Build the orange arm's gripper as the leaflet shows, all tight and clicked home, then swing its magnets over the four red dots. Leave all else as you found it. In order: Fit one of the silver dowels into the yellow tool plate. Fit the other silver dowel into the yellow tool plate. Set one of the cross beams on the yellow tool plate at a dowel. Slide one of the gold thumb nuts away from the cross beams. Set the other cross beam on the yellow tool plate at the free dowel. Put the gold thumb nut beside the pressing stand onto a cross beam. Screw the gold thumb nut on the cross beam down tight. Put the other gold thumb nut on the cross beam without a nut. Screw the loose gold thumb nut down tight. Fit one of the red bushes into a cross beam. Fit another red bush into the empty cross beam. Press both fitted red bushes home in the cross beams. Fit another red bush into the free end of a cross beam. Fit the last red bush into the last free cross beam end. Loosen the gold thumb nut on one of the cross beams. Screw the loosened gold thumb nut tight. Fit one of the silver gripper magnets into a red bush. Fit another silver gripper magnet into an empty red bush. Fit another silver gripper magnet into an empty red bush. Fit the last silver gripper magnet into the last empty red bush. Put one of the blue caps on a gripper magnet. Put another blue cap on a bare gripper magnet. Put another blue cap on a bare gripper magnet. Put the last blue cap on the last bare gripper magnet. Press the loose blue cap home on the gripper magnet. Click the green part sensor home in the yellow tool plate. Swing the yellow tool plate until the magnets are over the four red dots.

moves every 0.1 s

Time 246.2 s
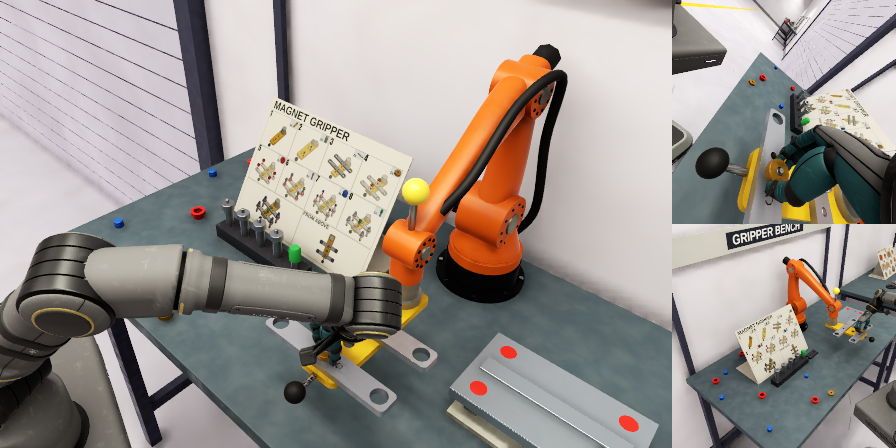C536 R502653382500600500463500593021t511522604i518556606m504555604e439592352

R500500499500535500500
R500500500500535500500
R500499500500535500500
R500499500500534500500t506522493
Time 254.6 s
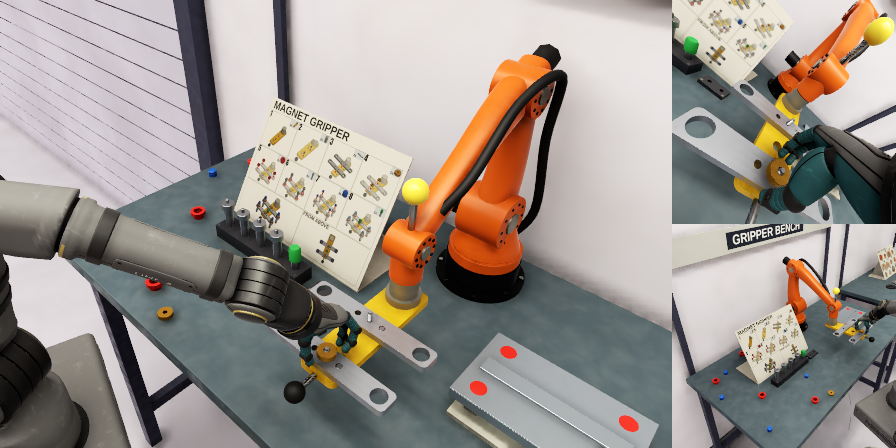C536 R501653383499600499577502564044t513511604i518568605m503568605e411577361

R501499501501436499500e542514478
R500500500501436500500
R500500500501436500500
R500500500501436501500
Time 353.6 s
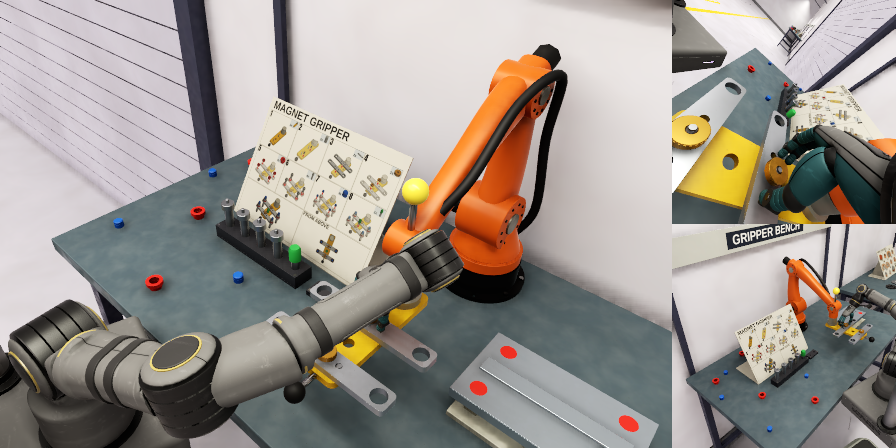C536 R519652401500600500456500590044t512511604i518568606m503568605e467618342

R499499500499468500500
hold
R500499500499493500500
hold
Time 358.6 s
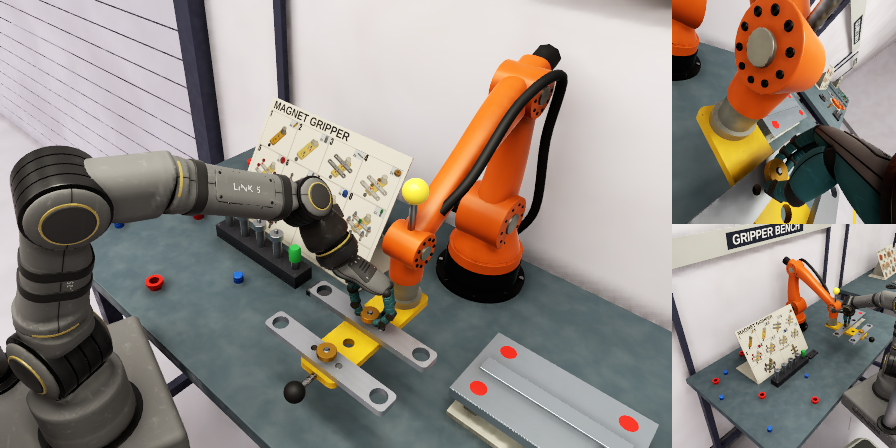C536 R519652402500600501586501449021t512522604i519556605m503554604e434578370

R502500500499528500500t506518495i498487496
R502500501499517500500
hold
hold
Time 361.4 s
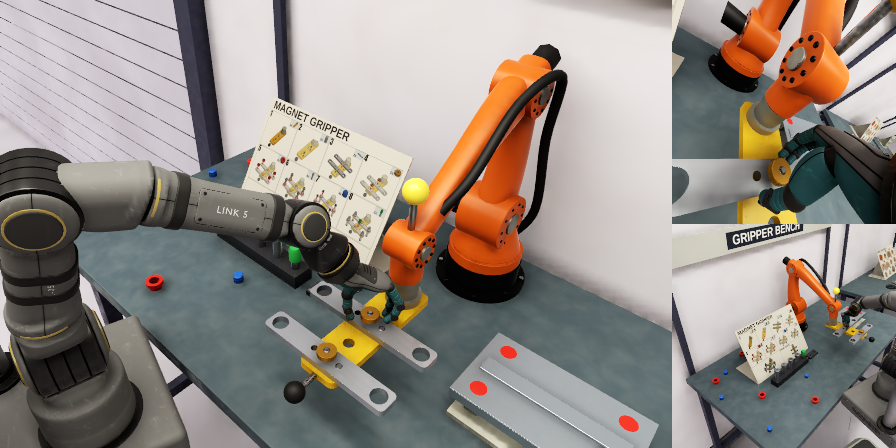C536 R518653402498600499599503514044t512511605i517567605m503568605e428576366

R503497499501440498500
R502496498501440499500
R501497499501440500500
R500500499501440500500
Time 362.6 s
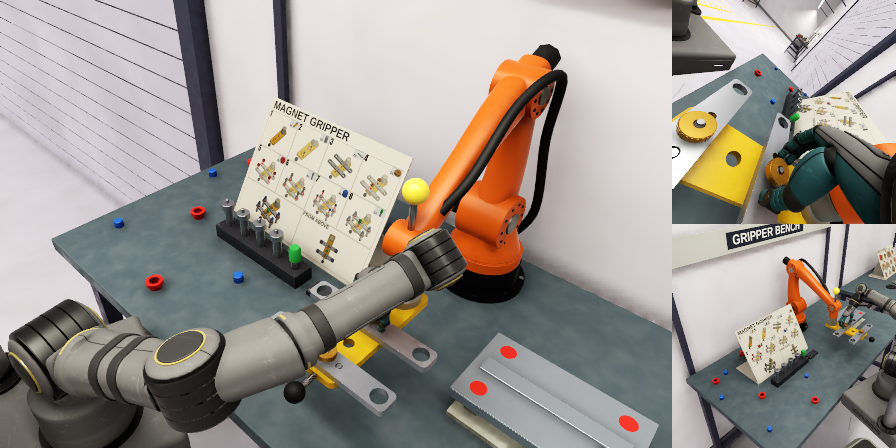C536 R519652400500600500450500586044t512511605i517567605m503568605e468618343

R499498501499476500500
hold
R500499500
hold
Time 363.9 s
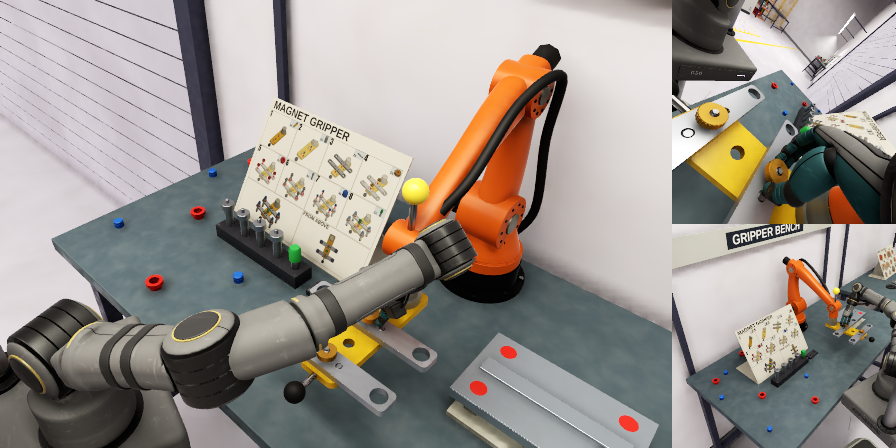C536 R519652401500600500432500574028t513519605i517559605m504560605e470617350

Rt500505500i500495500m500496500
Rt500499500i501500500m500496501
Rt500499500m500496501
Rm500495500
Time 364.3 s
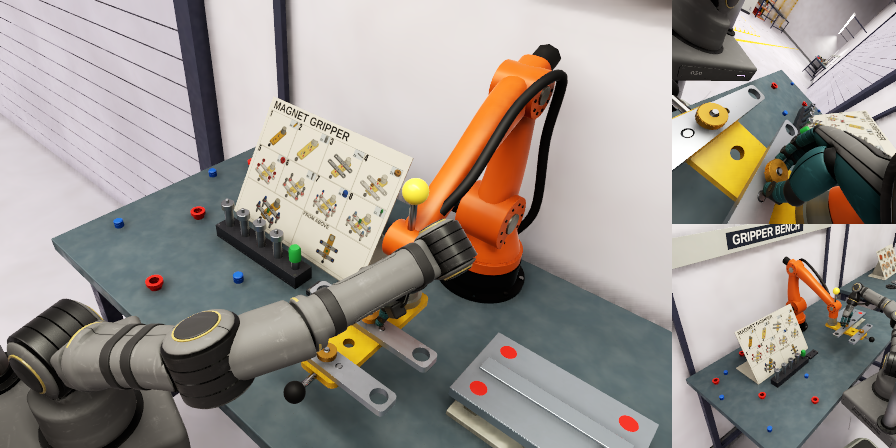C536 R519652401500600500432500574026t512519605i518558606m504556606e470617350

Rt501507499i500495499m500499499
Rt501513497i499491498m500498498
Rt501512497i499492498
Rt501512497i499492498m500497498
Rt501513497i500491498m500496499
R500499500500504500500t502514497i500490498
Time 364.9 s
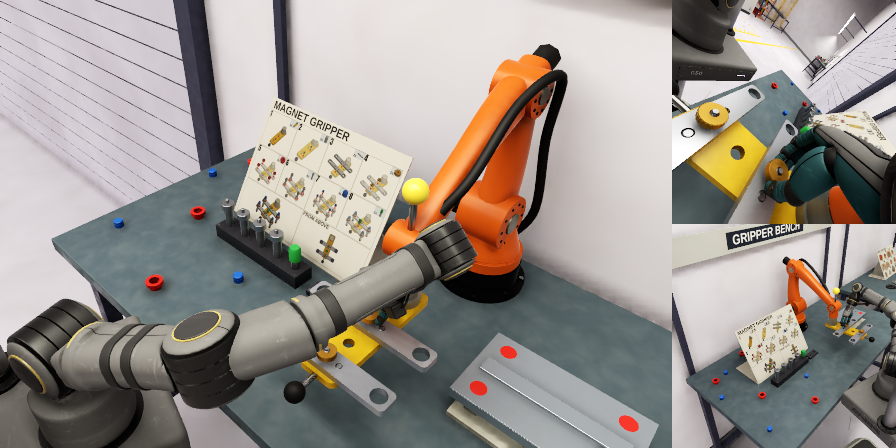C536 R519652401500600500432500574022t512521604i518556605m504555605e470617350

R500499500500510500500m500496499
R500499500500519500500i499490497
R500499500500529500500
R500499499500536500500e475483471
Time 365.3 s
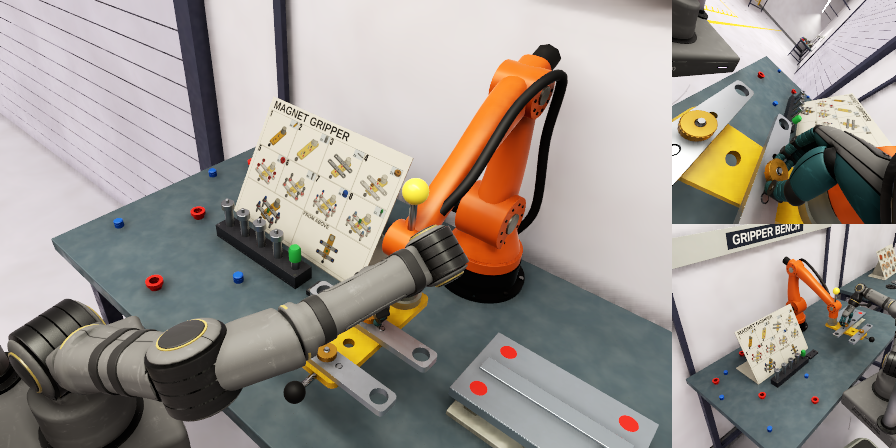C536 R519652401500600499446501584022t512521605i518556605m503555605e468616345

R500499499500540500500t502516496i499489497
R500500500500542500500t503518495i499488496m500495498
R500499500500542500500t503519494i499486496m500494498
R500499500501542500500
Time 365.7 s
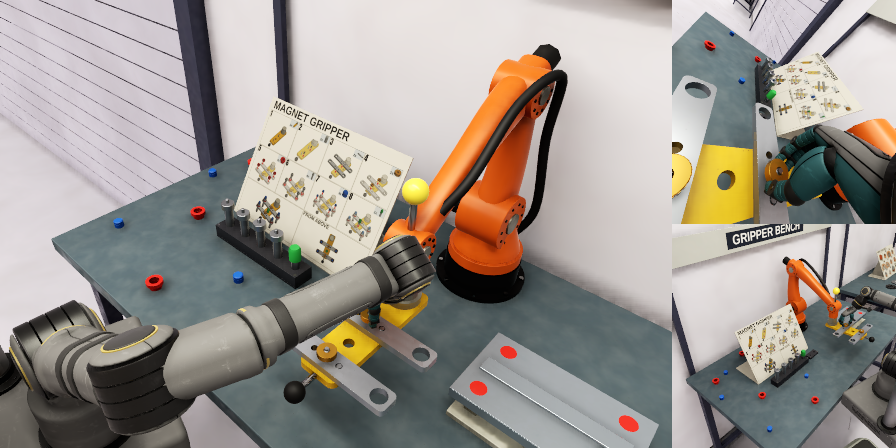C536 R519652401500600499496501600021t512522605i518556605m503555605e458608337

R500499500501542500500
R501499500501542500500
R501500500500541500500
R501500500500541500500
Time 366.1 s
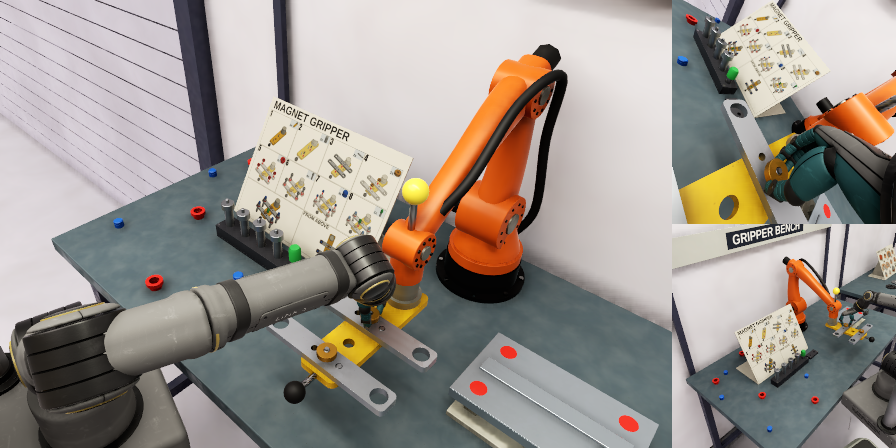C536 R519652401499600500538501593021t512522605i518556606m503554605e447598335

R500499500500541500500t502513497i499490497m501497499
R500499500500541500500
R500499500500541500500
R501500500500541500500m500497499
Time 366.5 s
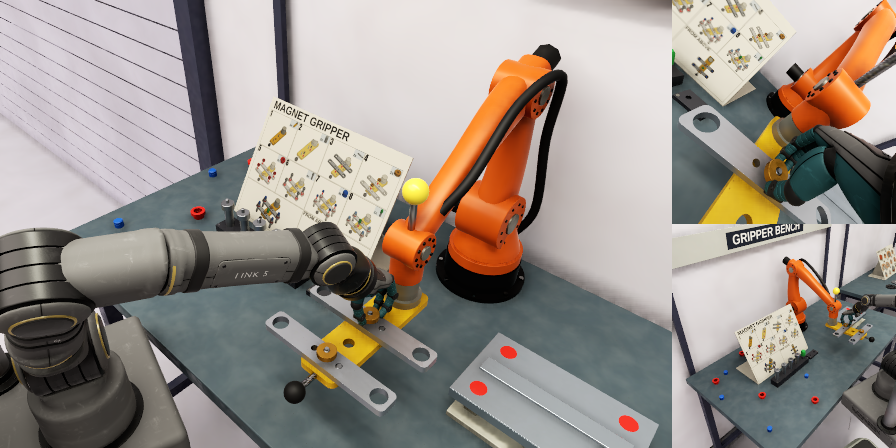C536 R519652401499600500579501561022t512521605i518556606m504555605e435585345

R500500500500542500500t503515496i500489497
R500501500499542500500t503514496i500490497
R500500500499542500500
R500500501500541500500t503516496i499489497
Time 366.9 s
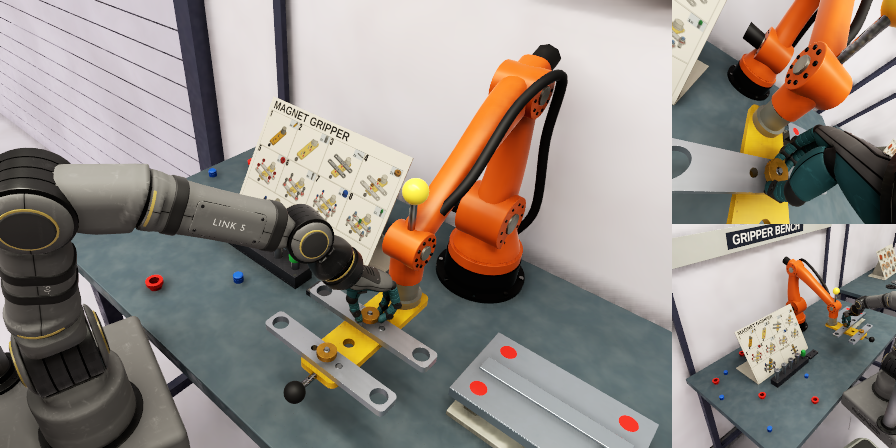C536 R519652402499600500599501517021t512521604i519556605m503555605e427576366

R500499501500541500500t503518495i499488496m500496499
R501499501500541499500t504519494i499486495m500495498
R501499501499542499500
R501499501499542499500
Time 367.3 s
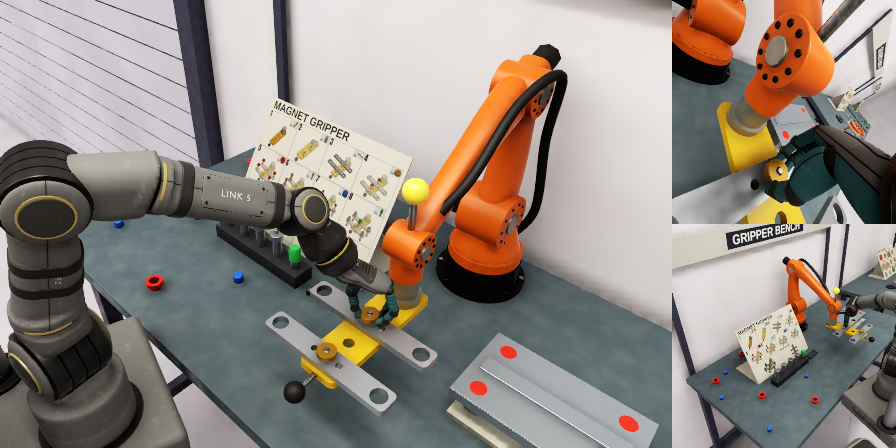C536 R519652402499600501595501470021t511522604i519556605m503555605e428576371

R501499501499542500500
R501499500499538500500
R501499500499531500500
R501499500499522500500
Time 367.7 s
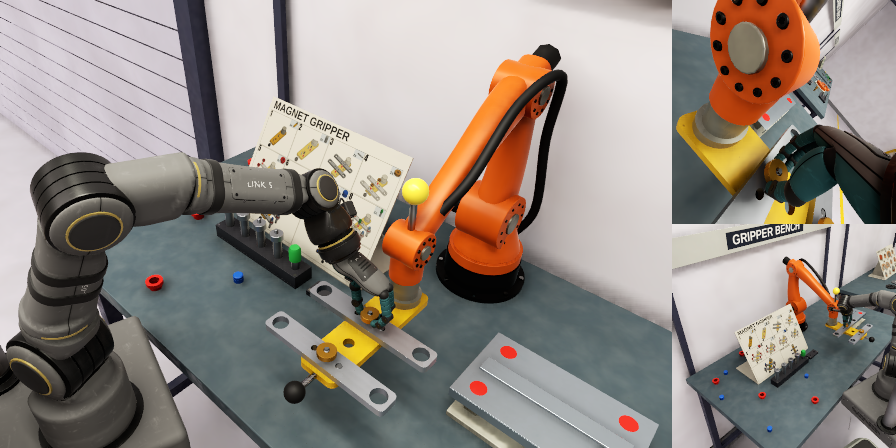C536 R519652402500600501575500434021t511522604i519556605m503555605e438580370

hold
hold
hold
Rt506520494m501496499
hold
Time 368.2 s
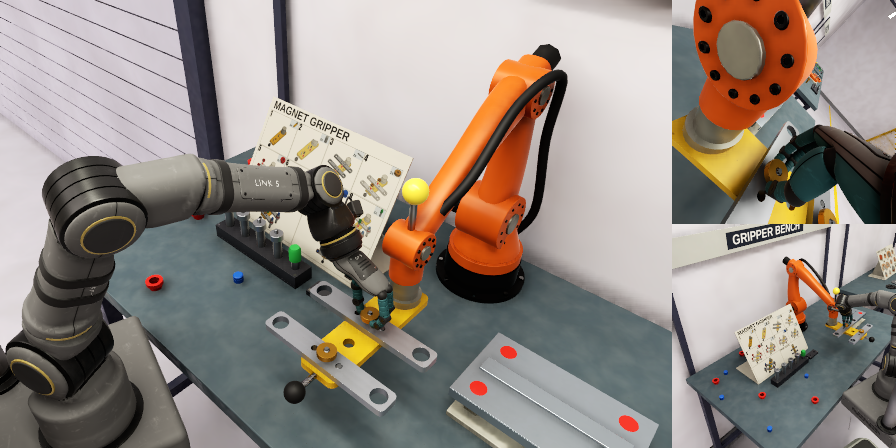C536 R519652402500600500570500429021t511522604i519555605m503554605e441581370

Rt504515496i498490497m500497499
Rt501505499i499496499m500499499
Rt499500500i500501500m499500500
Rt500499500i501501500m500501500
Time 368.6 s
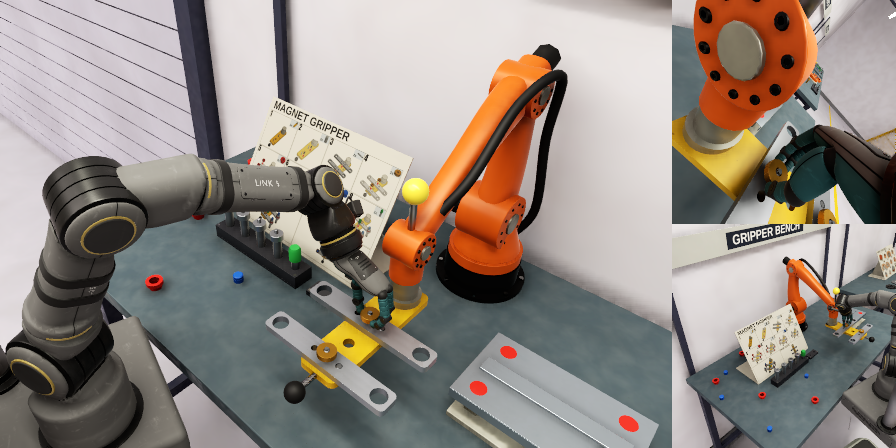C536 R519652402500600500570500429023t511520605i518556605m503555605e441581370

Rt500499500i501502500m500502500
Rt500498500i500502500m500503500
Rt501495500i500505500m500507500
Rt502490499i499509500m500511500
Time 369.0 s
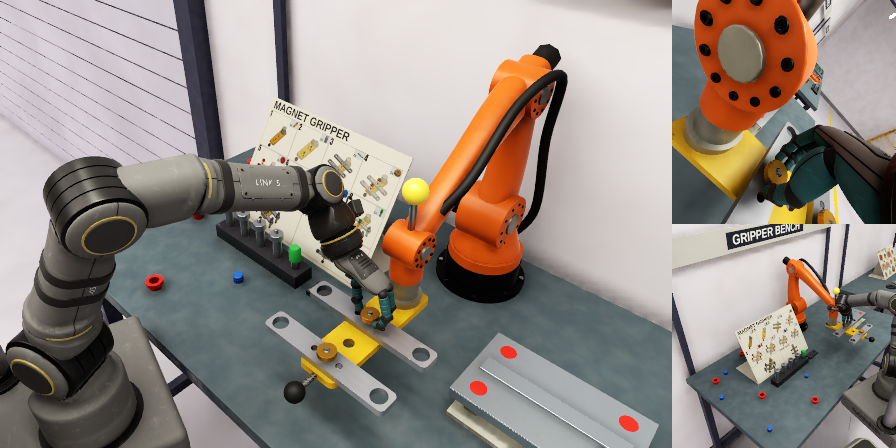C536 R519652402500600500570500429031t511517605i519560605m503560605e441581370

Rt502492500
Rt501496500
hold
Ri500501500
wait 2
R501501500500499500500
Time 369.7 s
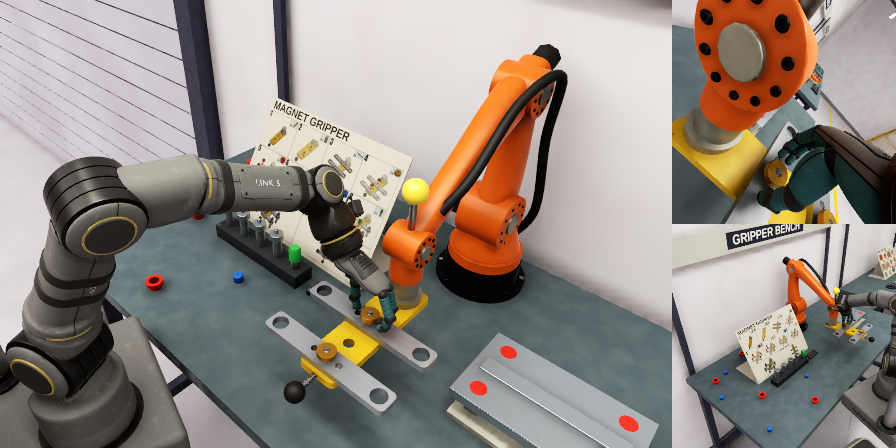C536 R519652402500600500570500429044t512511605i518567605m503568605e441581370

R501501501500491500500
R501501501500480500500
R500500500500464500500
R500500499500452500500
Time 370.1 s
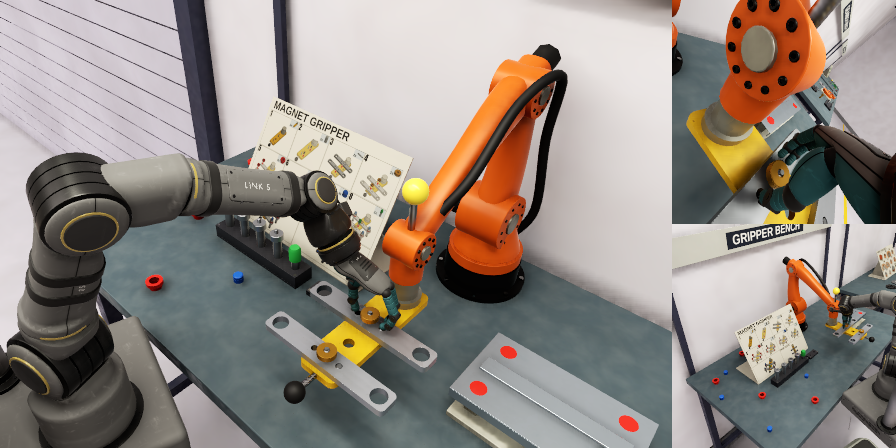C536 R519652402499600500586501449044t512511605i518567605m503568605e437579369

R500500499501444501500
R500501500501441501500
R502501500501440500500
R503499499501440499500
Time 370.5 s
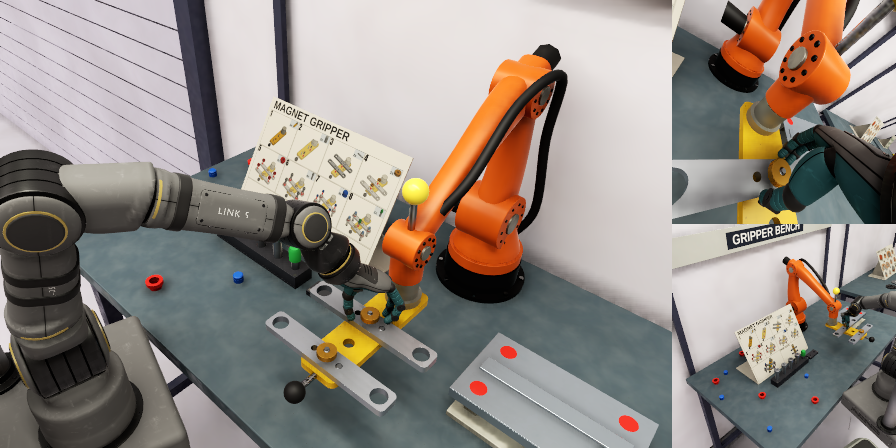C536 R518653402498600499599502514044t512511605i518567605m503567605e428577366

R503497499501440498500
R502497499501440499500m501501500
R501497499501440499500
R501499499501440500500
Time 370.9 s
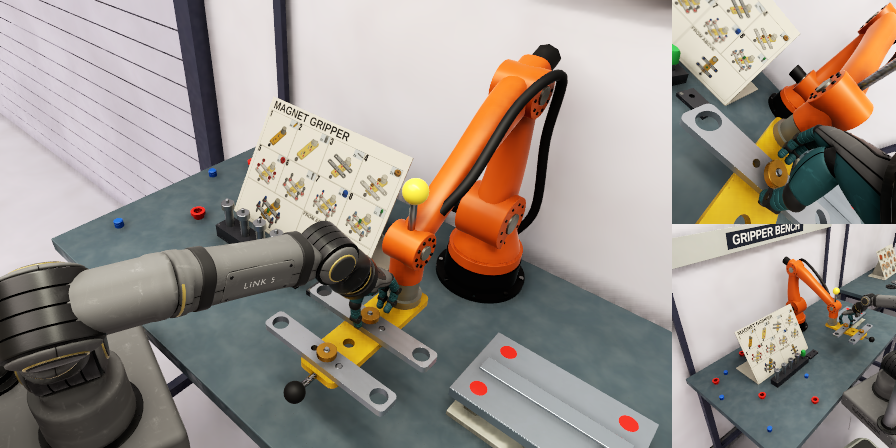C536 R519652402500600498574501568044t512511605i518567605m504568605e439590339

R501500499501440501500
R501501499501440501500
R500501500501440501500
R500501501500440500500
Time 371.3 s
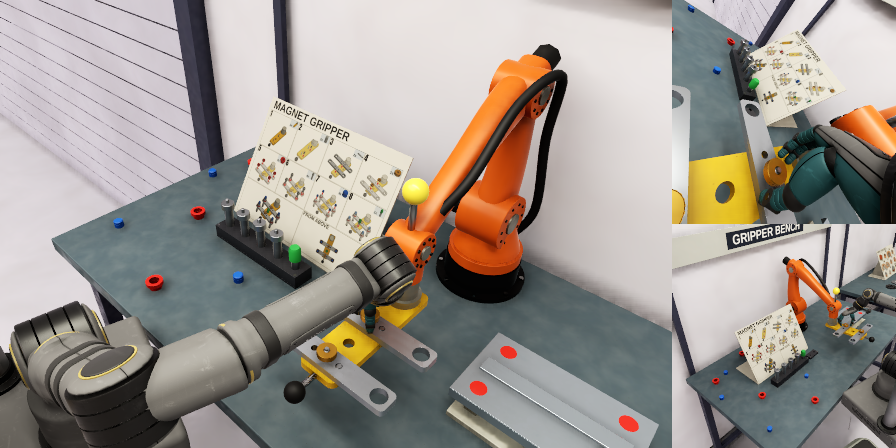C536 R519652401500600500514500599044t512511605i518567605m504568605e455610331

R500501501500440500500
R500501501500441500500e539517545
R500500501499449501500e529504547
R500499501499460500500
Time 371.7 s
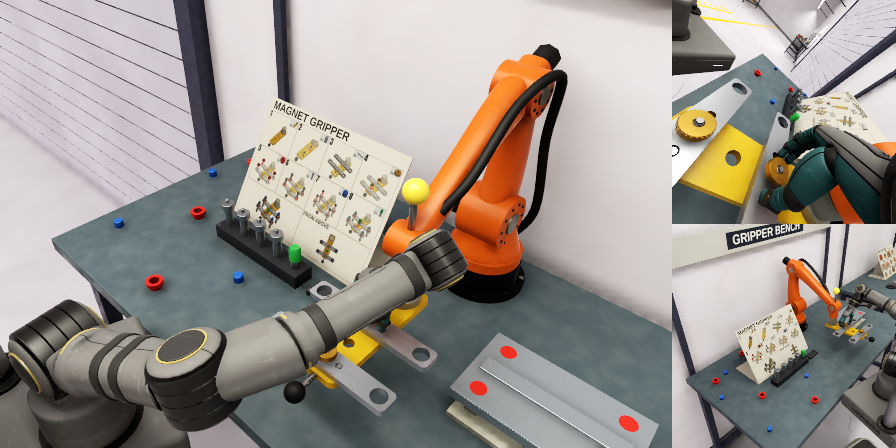C536 R519653401500600500449500586044t512511605i518567605m504568605e468618344

R499498501499476500500
hold
hold
hold
hold
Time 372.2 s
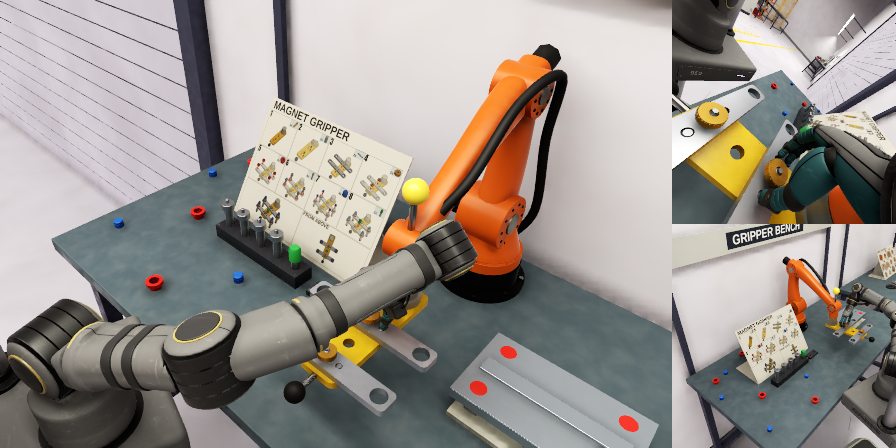C536 R519652401500600500432500574044t512511605i518567605m504568605e471618350

Rt500505500i500495500m500495500
hold
Rt500505500i500495500
Rt500505500i500495500m500496500
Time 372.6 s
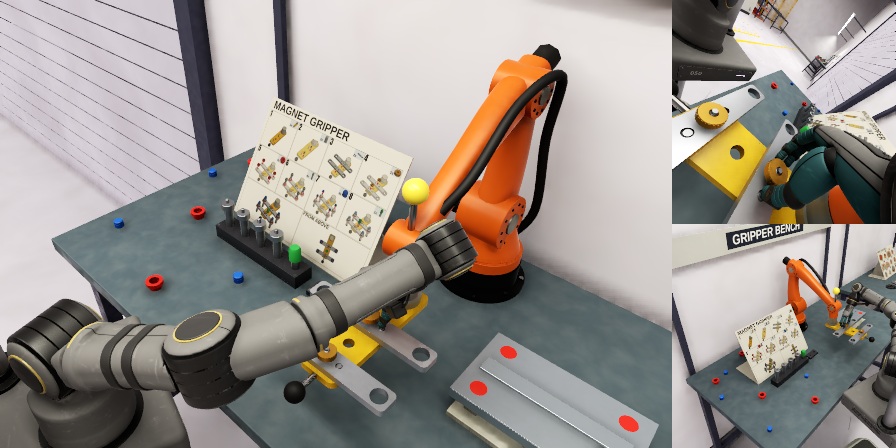C536 R519652401500600500433500574035t512516605i518562605m504563605e471617350

Rt500504500i500495500m500496500
Rt500504500i500495500m500496500
Rt500505500i500495500m500496500
Rt500505500i500494500m500496500
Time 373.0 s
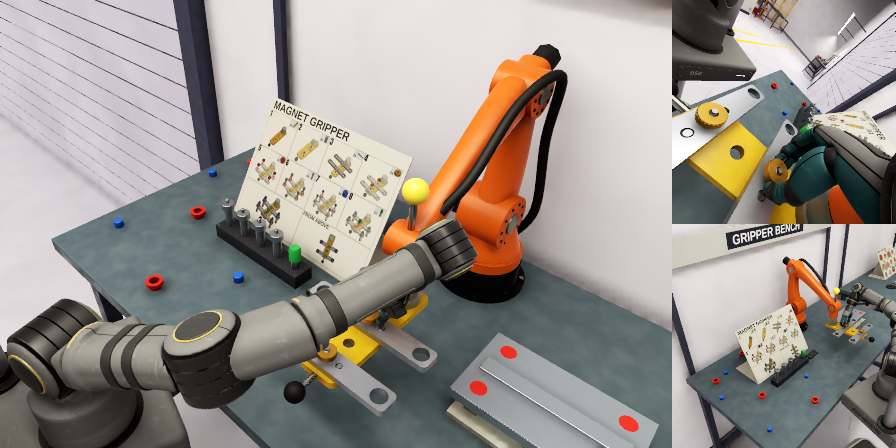C536 R519652401500600500433500574026t512520605i518558606m504559605e471617350

Rt500500499i500499500m500496501
Rm500496500
Rm500495500
Rt500501500i499497499m500499499
Rt501509499i499492498m500498499
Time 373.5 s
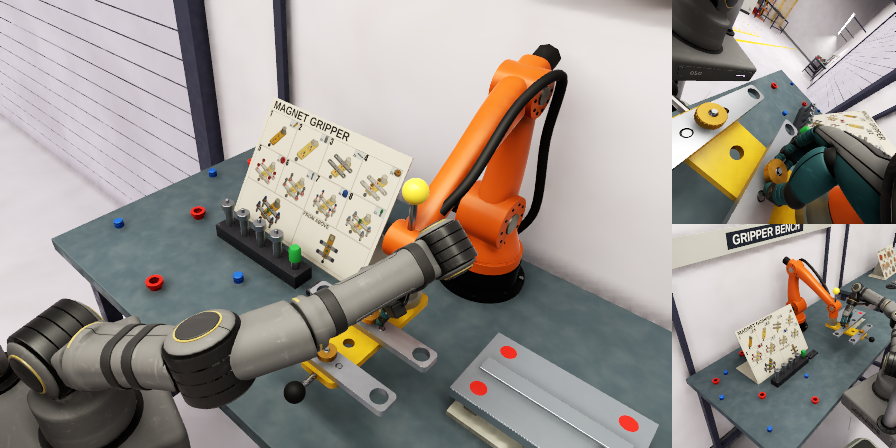C536 R519652401500600500433500574025t512519604i518557606m504555605e471617350

Rt502516497i499488497m500496498
Rt502520495i499486496m500494498
hold
R501500500500503500500i499486496m500493498
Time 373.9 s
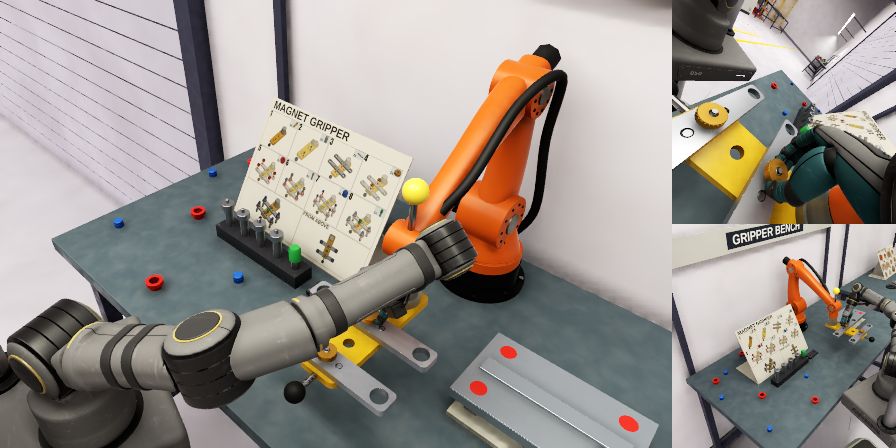C536 R519652401500600500433500574021t512521604i517556605m504555605e471617350

R501500500500510500500
R501499500500519500500m500494498
R501499500500529500500e481487474
R501499500500537500500
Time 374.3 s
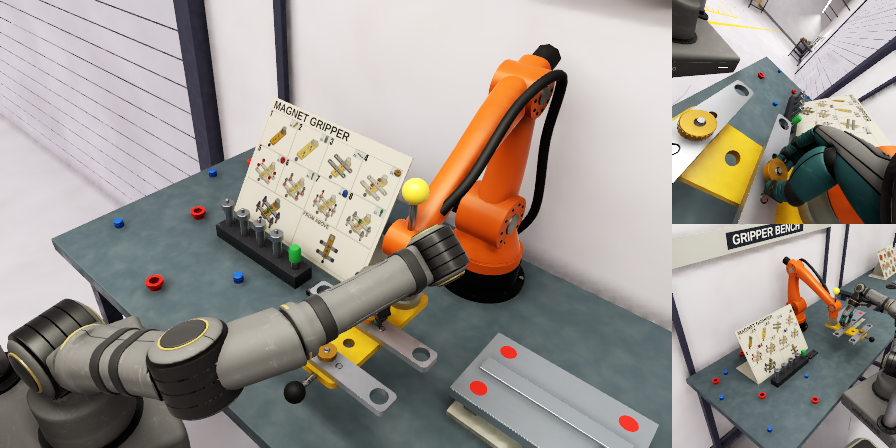C536 R519652401500600499451501587021t512521604i517556606m503554605e468616346

R501499500500541500500
R500499500500542500500
R500499500501542500500
R500499500501542499500
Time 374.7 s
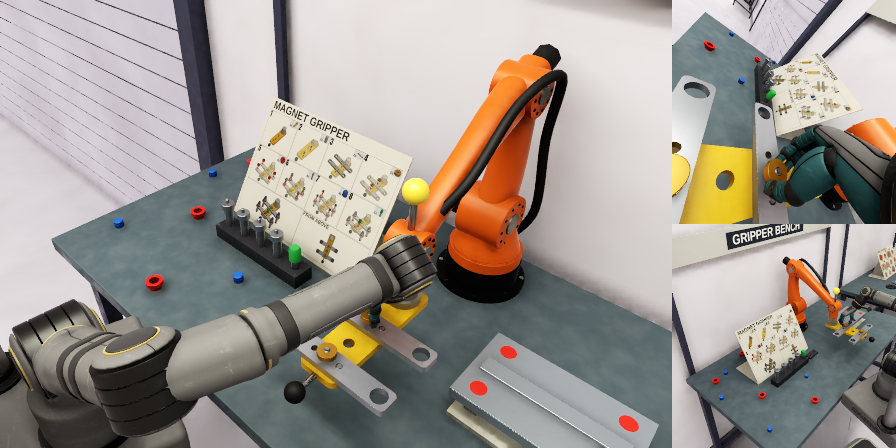C536 R519652401500600499496501600021t512521604i517556606m503554605e458609336

R500499500501541499500
R500500500500541500500
R501500500500541500500
R500500500500541500500
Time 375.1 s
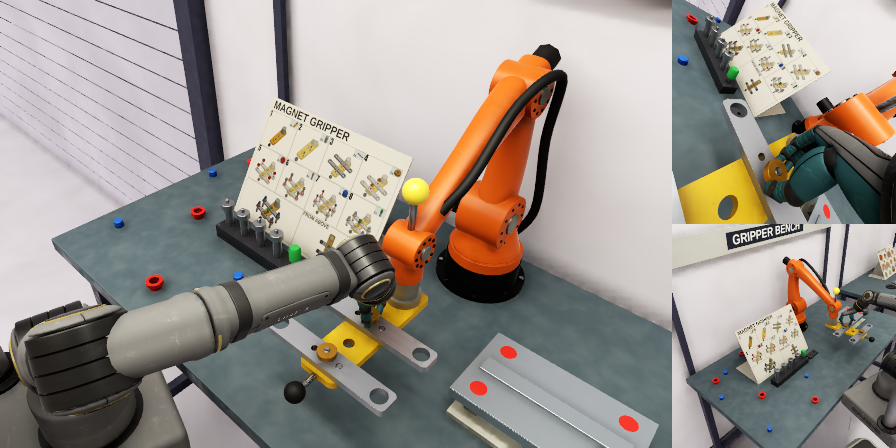C536 R519652401500600499537501593021t512521604i517556606m503554605e447599334

R500499500500541500500
R500499500500541500500
R500499500500542500500
R500499500500542500500
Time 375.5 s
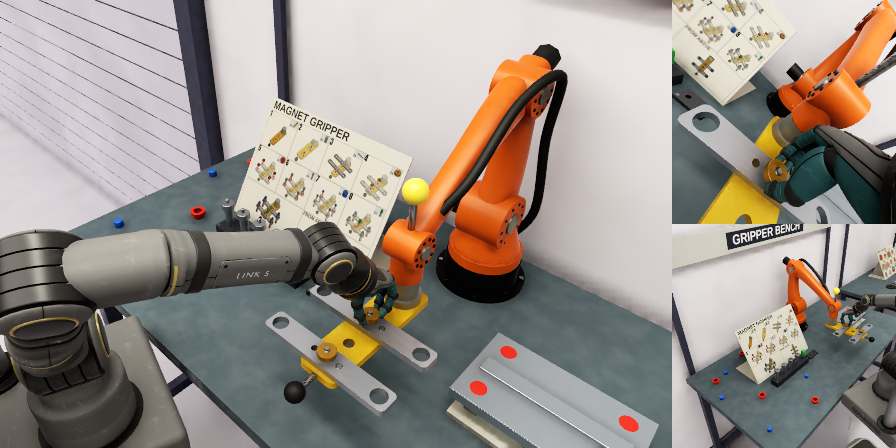C536 R519652401499600499576501565021t512521604i517556606m503554605e436585345

R500500501500542500500
R500500501500541500500
R500500501500541500500
R500500501500541500500
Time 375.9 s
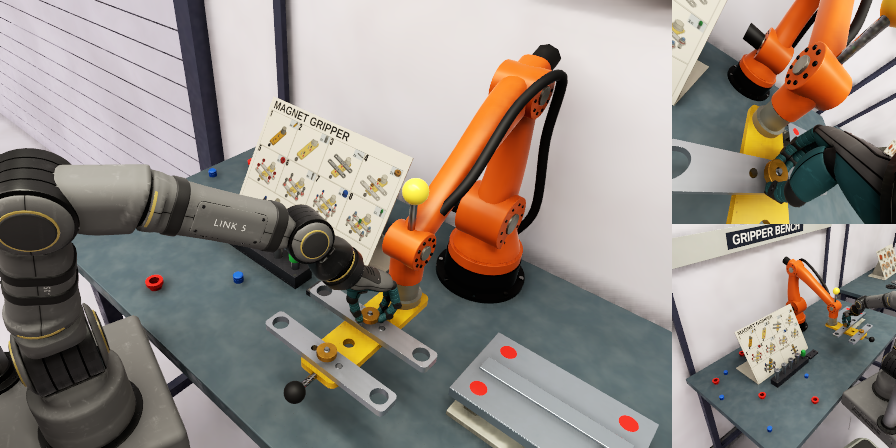C536 R519652402499600500597501523021t511521604i517556606m503554605e427576366

R500499500500541500500
R500499500499542499500
R500500500499542499500
R500500501499542499500
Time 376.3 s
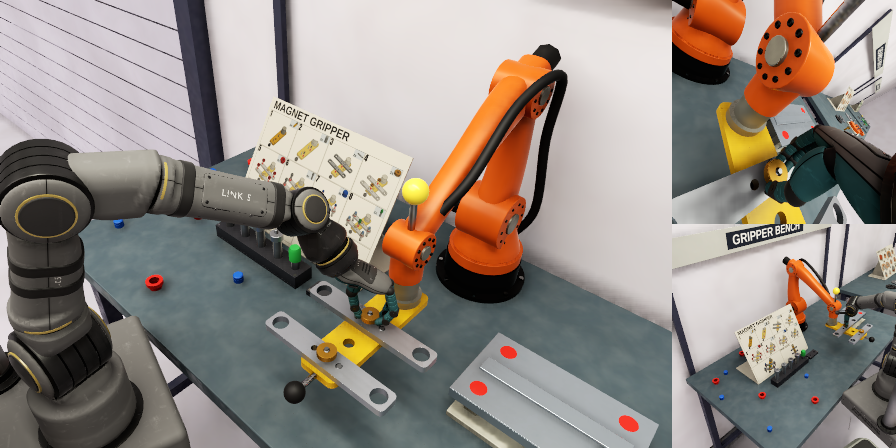C536 R519652402499600501595501470021t511521604i517556606m503554605e428576371

R500500501499542500500
R501500501499538500500
R501500501499532500500
R501500501499522500500
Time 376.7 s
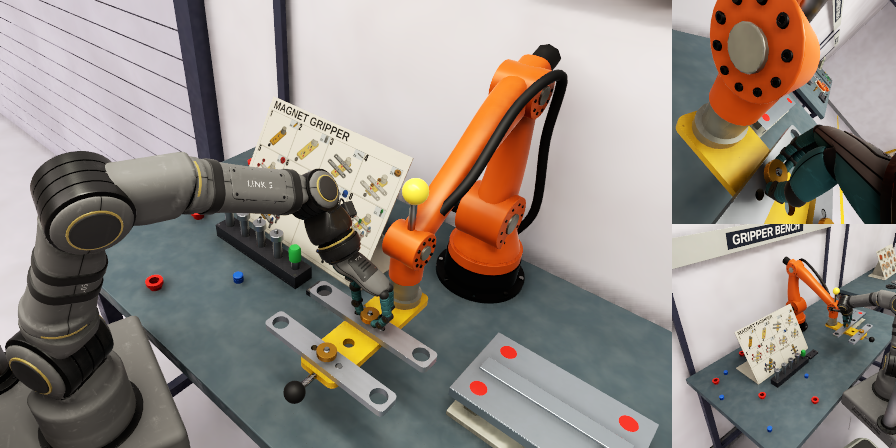C536 R519652402500600501575500434021t510521604i517556606m503554605e438579370

hold
hold
R501500501500501501500
hold
hold
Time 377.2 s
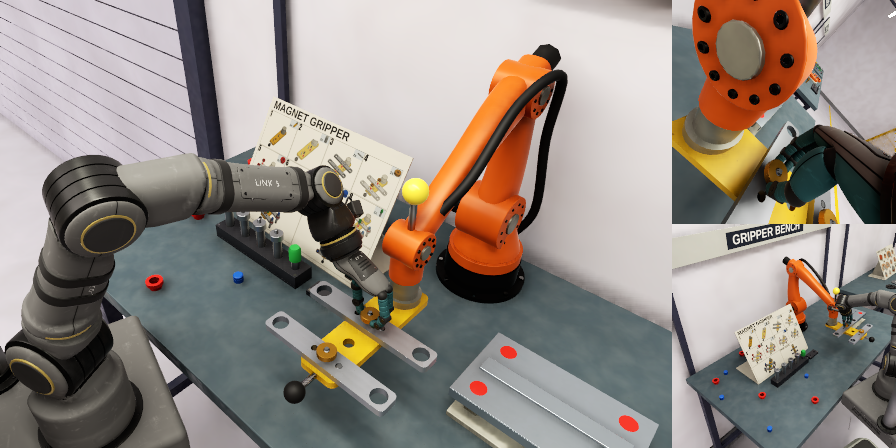C536 R519652402500600501570500429021t510521604i517556606m503554605e441580370

Rt504514496i500490497m500496499
Rt501505499i500496499m500499500
Rt500499500i500501500m500501500
Rt500499500i500501500m500501500
Rt500498500i500502500m500502500
Rt500498500i500502500m500502500
R500501500t501495500i500506500m500507500
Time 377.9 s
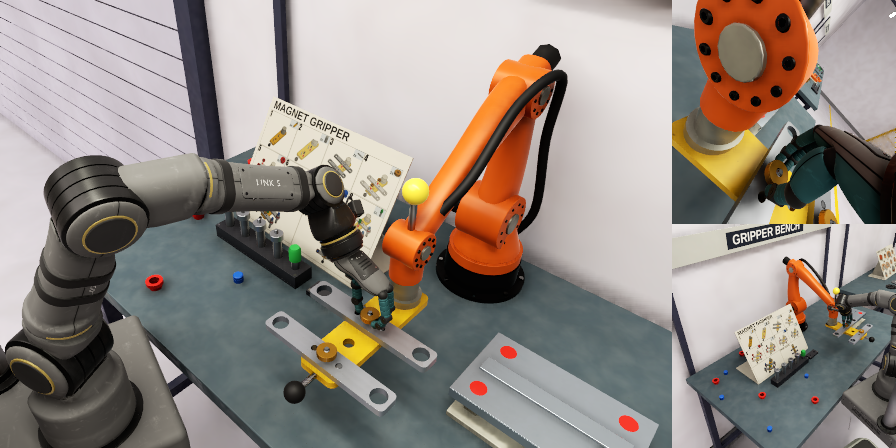C536 R519652402500600501570501429026t510518604i517558606m503557606e441581370

Rt502491500i500510500m500512500
Rt502493500m500510500
Rt502496500
hold
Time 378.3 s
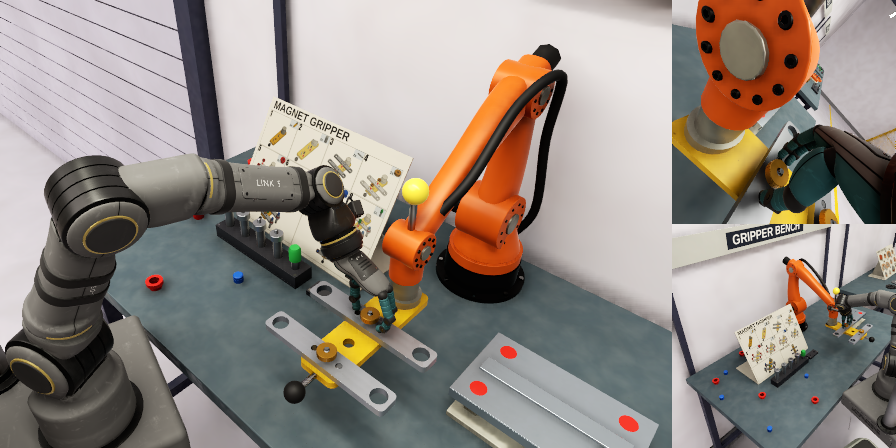C536 R519652402500600500570501429044t512511604i517568606m503568606e441581370

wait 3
R501500500500499500500
R501500500500491500500
R501500500500480500500
R500499500500464500500
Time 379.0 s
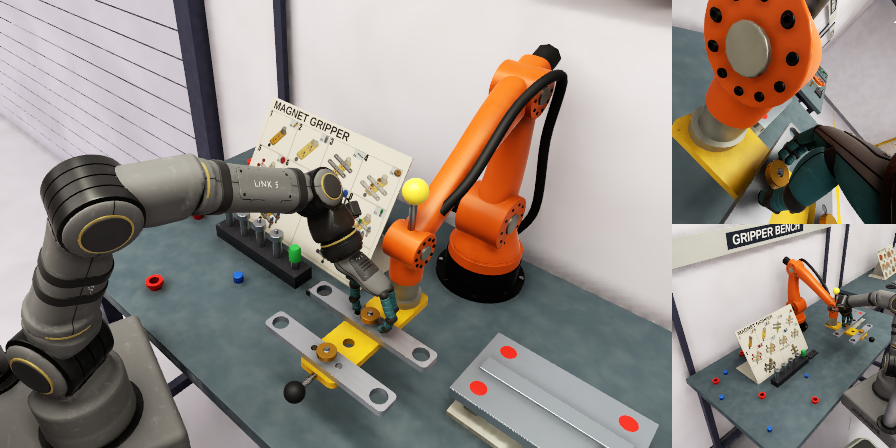C536 R520652402500600500576501435044t512511604i517568606m503568606e439580370

R500500499500452500500
R499500500500444500500
R500501500500441500500
R501501500500440500500
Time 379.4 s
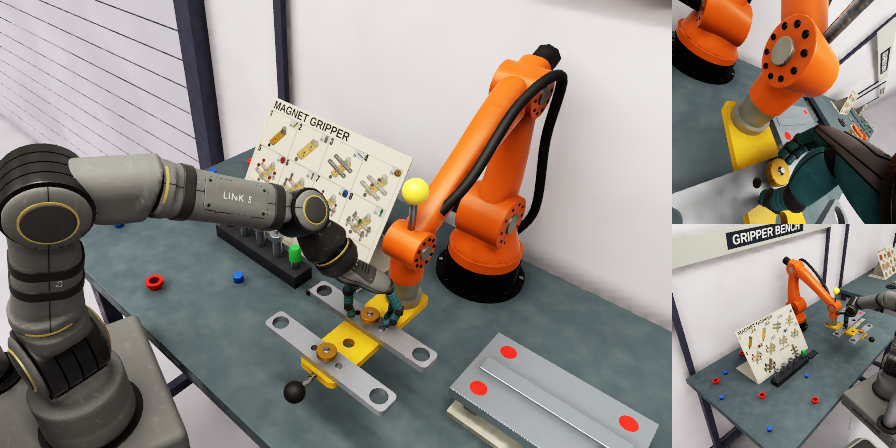C536 R518653402498600500599502488044t512511604i517568606m503568606e428576368

R503500499501440499500
R502498499502440499500
R502498499502440500500m501501500
R502498499501440500500
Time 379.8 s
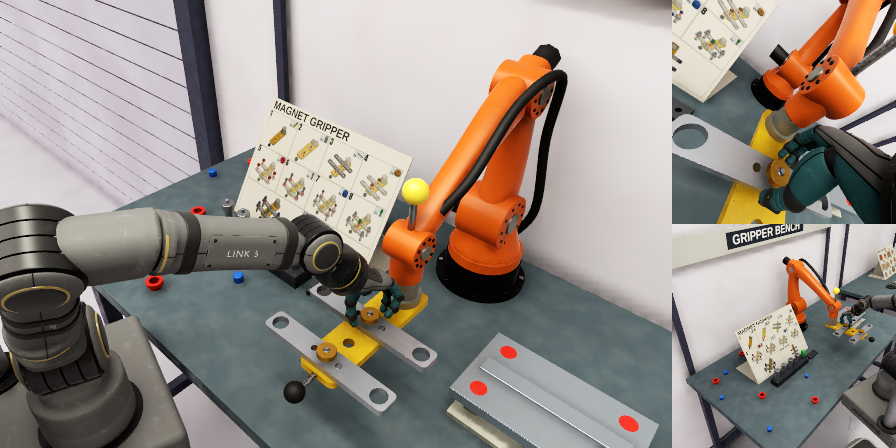C536 R518653402499600499589501546044t512511604i517568606m503568605e435584346

R502500500501440500500
R501501501501440500500
R500501501501439501500
R500501501500439501500
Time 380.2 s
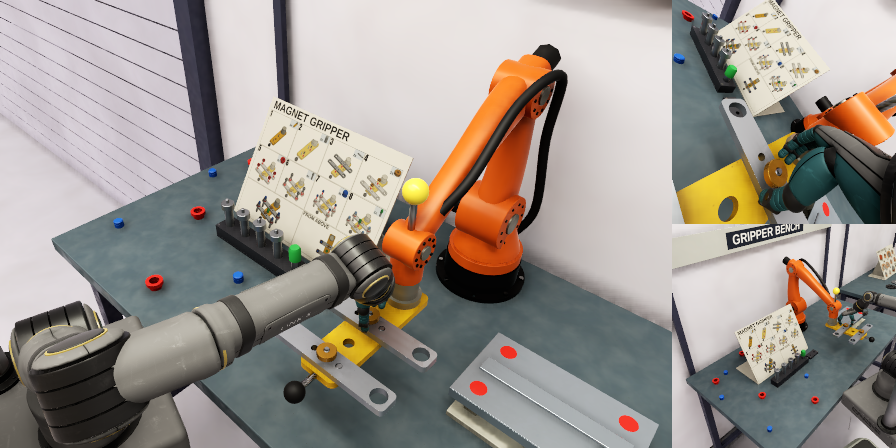C536 R519652401500600499531501595044t512511604i517568606m504568605e451606331

R500501500500440501500
R500501500500440500500
R499500500500442500500e538518544
R499499500500449500500e529505546
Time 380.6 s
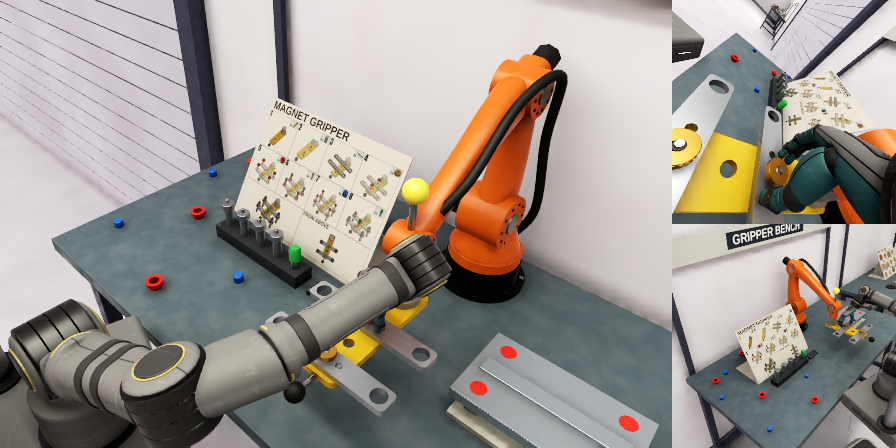C536 R519653401500600500463500593044t512511604i517568606m504568605e465617340

R500498501499460500500
R500498501499476500500
hold
R500499500
